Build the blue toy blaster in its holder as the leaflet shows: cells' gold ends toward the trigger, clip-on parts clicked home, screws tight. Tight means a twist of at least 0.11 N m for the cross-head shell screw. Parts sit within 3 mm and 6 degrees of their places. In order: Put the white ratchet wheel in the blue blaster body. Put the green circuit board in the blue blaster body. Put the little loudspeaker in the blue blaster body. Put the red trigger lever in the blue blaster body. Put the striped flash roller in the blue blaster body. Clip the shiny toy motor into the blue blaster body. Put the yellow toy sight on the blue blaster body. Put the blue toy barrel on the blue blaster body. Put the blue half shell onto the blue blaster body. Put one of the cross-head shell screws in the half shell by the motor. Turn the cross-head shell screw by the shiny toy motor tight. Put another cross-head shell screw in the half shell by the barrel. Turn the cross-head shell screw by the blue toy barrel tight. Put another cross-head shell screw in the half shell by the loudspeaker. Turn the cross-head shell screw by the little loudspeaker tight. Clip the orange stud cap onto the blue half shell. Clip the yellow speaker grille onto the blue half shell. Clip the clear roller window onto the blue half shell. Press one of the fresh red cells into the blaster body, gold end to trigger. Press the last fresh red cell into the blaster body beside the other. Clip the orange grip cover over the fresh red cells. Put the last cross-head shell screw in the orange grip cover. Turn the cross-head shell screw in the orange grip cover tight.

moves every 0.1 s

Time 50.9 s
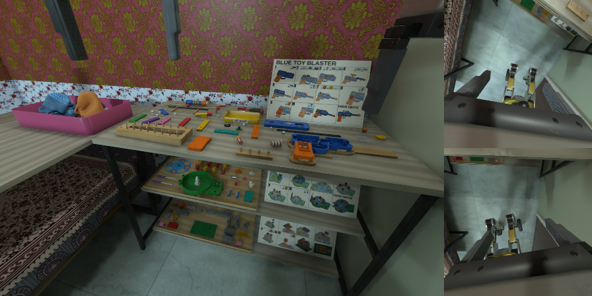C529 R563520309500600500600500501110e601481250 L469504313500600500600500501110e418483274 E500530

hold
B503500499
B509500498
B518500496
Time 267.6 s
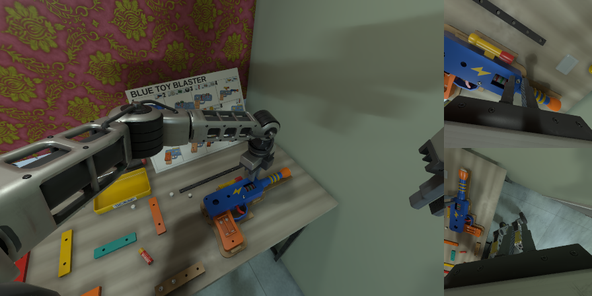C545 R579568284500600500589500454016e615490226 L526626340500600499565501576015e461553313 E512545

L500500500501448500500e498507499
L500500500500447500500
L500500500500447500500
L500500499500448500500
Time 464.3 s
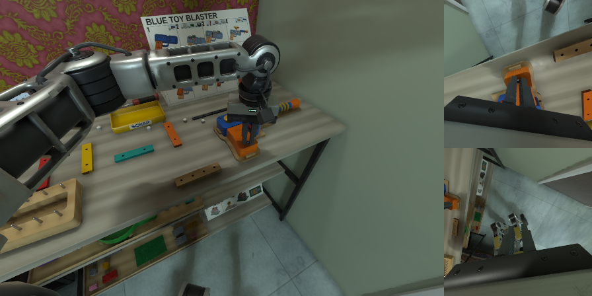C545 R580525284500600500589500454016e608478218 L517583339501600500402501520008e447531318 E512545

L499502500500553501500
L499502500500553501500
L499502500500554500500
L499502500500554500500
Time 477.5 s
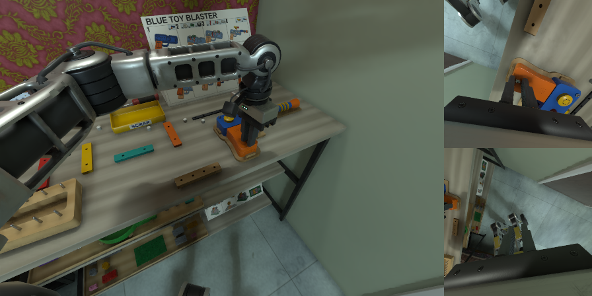C545 R580525284500600500589500454016e608478218 L517582339500600500434500575015e448531318 E512545

L500500500500448500500
L500500500500448500500
L500501500500448500500
L500501500500447500500
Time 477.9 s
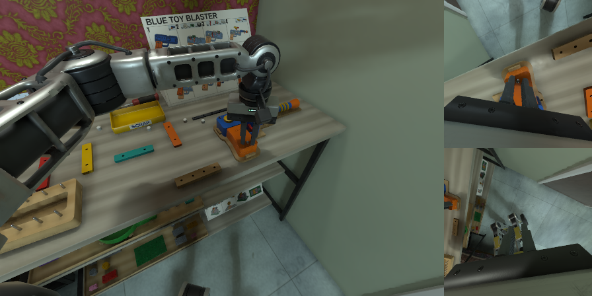C545 R580525284500600500589500454016e608478218 L516583339500600500400500505015e448530318 E512545

L500500500500447500500
L500500500500448500500
L500500500500448500500
L500500500500448500500
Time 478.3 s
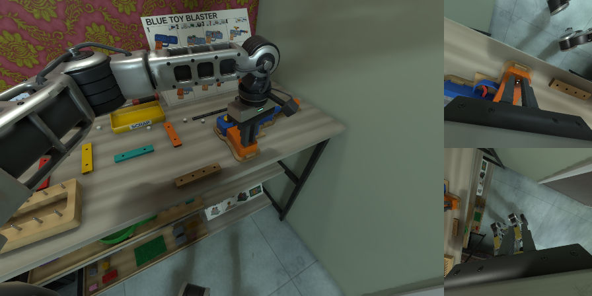C545 R580525284500600500589500454016e608478218 L517583339501600500427500432015e447531318 E512545

L500500500500448501500
L500500500500451501500
L500500500500469500500
hold
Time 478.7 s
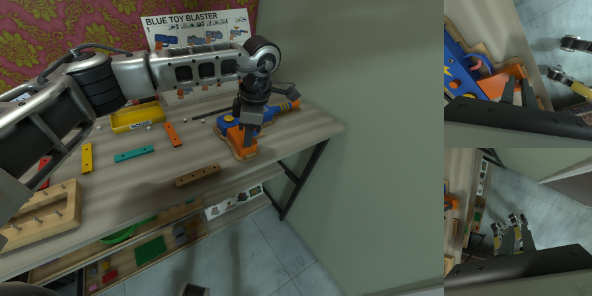C545 R580525284500600500589500454016e608478218 L516583339500600500483500401015e448531318 E512545

hold
L500500500500500500500
hold
L500500500500500500496
hold
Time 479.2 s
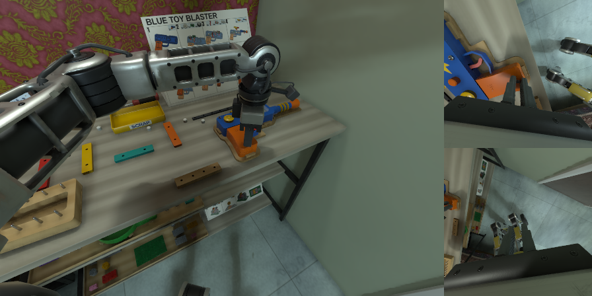C545 R580525284500600500589500454016e608478218 L516583339500600500485500401011e448531318 E512545

L500500500500500500497
hold
hold
hold
L500500500500504500497
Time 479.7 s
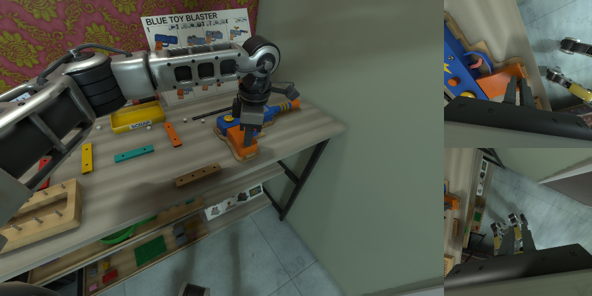C545 R580525284500600500589500454016e608478218 L516583339500600500484500401008e448531318 E512545

L500500500500522500505
L500500500500542500500
L500500500500551500500
L500500500500552500500
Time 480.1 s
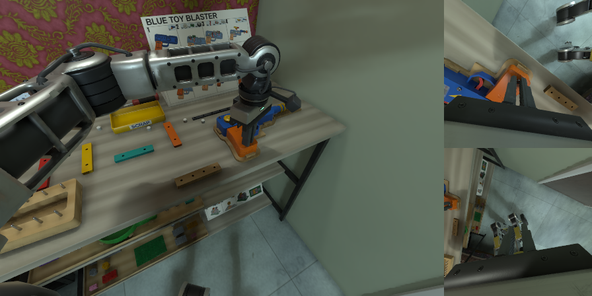C545 R580525284500600500589500454016e608478218 L516583339500600500430500429008e448531318 E512545

L500500500500552500500
L500500500500552500500
L500500500500553500500
L500500500500553500500
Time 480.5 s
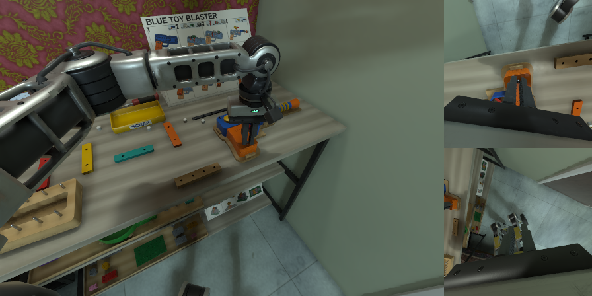C545 R580525284500600500589500454016e608478218 L516583339500600500400500501008e448531318 E512545

L500500500500552500500
L500500500500552500500
L500500500500553500500
L500500500500553500500
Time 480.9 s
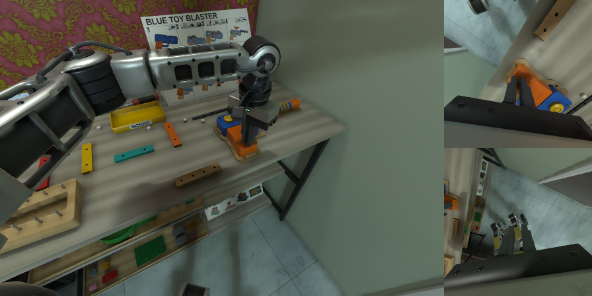C545 R580525284500600500589500454016e608478218 L517583339500600500431500572008e448530318 E512545

L500500500500552500500
L500500500500552500500
L499500500500552500500
L499500500500552500500
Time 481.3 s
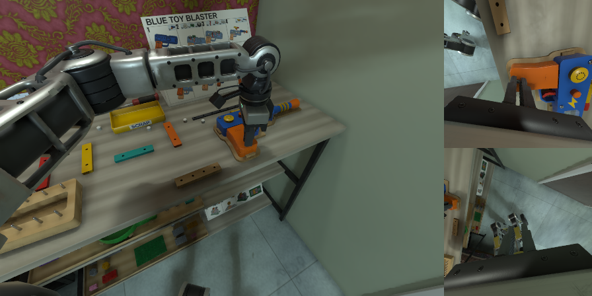C545 R580525284500600500589500454016e608478218 L516583339500600500503500600008e448530318 E512545

L499500500500553500500
L499500500500553500500
L499500500500552500500
L499500499500552500500
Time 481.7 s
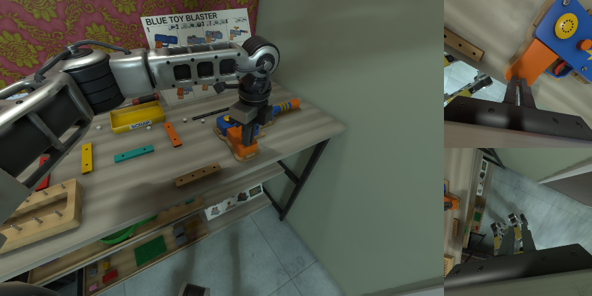C545 R580525284500600500589500454016e608478218 L516583339501600500574500568008e447530318 E512545

L500500500500552501500
L500500500500553501500
L500500500500553500500
L500500500500552500500
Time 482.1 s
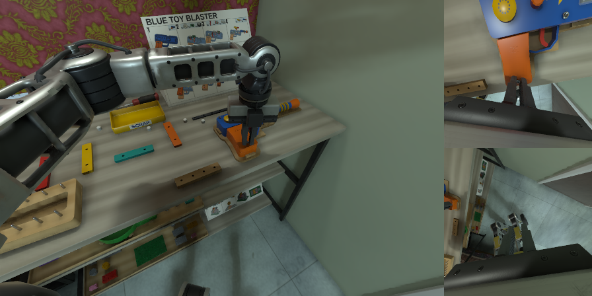C545 R580525284500600500589500454016e608478218 L516583339500600500600500494008e447530318 E512545

L500500500500552500500
L500500500500553500500
L500499500500553500500
L500499500500549500500
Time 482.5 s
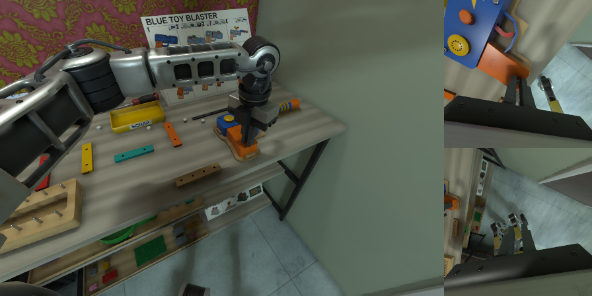C545 R580525284500600500589500454016e608478218 L516583339500600500566500425008e447530318 E512545

L500499500500530500500
L500499500500510500500
hold
hold
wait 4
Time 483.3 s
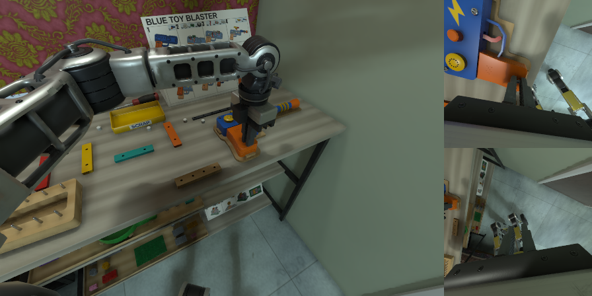C545 R580525284500600500589500454016e608478218 L516583339500600500552500414008e447530318 E512545

L500499500500500500515
L500499500500500500506
hold
hold
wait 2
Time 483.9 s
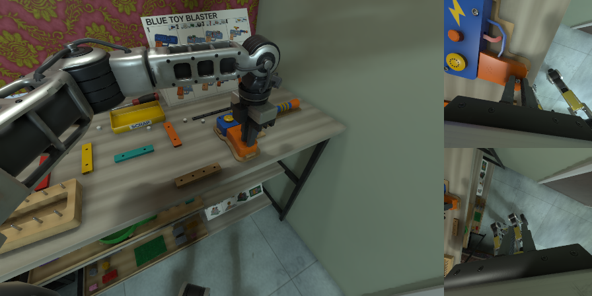C545 R580525284500600500589500454016e608478218 L516583339500600500552500414014e447529318 E512545

L500500500500488500500
L500500500500467500500
L500500500500453500500
L500500500500448500500
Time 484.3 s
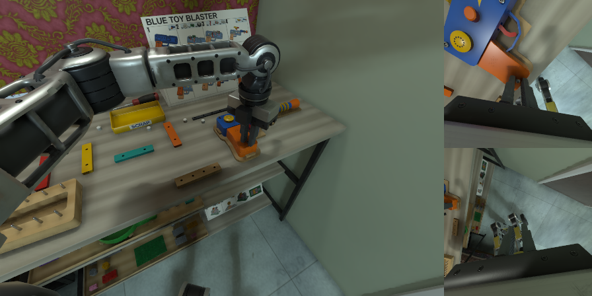C545 R580525284500600500589500454016e608478218 L516583339500600500582500443014e447530318 E512545

L500501500500448500500
L500501500500448500500
L500500500500447500500
L500500500500447500500
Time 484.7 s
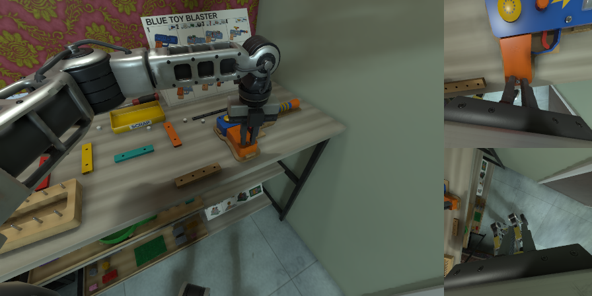C545 R580525284500600500589500454016e608478218 L516583339500600500598500520014e447530318 E512545

L500500500500448500500
L500500500500448500500
L500500500500448500500
L500500500500447500500
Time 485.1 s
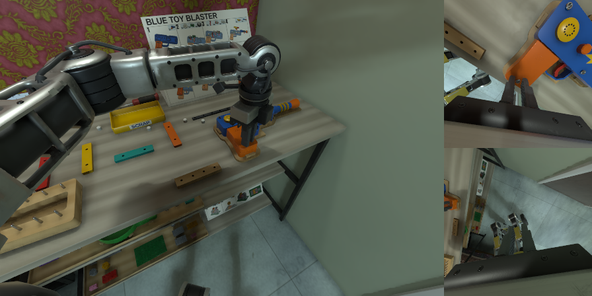C545 R580525284500600500589500454016e608478218 L516583339500600500555500584014e448530318 E512545

L500500499500447500500
L500500499500448500500
L500500500500448500500
L500500501500448500500
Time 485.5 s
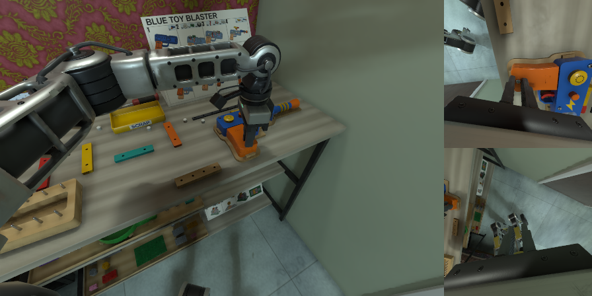C545 R580525284500600500589500454016e608478218 L516583339500600500478500598014e448531318 E512545

L500500500500448500500
L500499500500447500500
L500500500500447500500e498496500
L500500500500448500500e499497500
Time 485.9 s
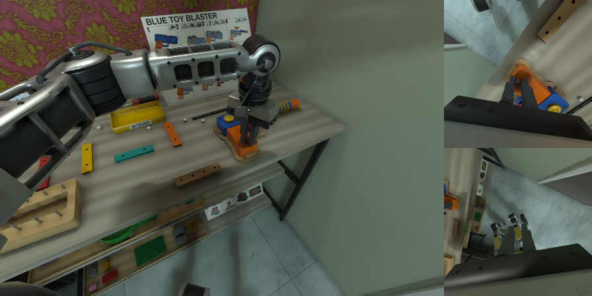C545 R580525284500600500589500454016e608478218 L516583339500600500415500552014e448530318 E512545

L500500500500448500500
L500500500500447500500
L500500500500447500500
L500500499500448501500
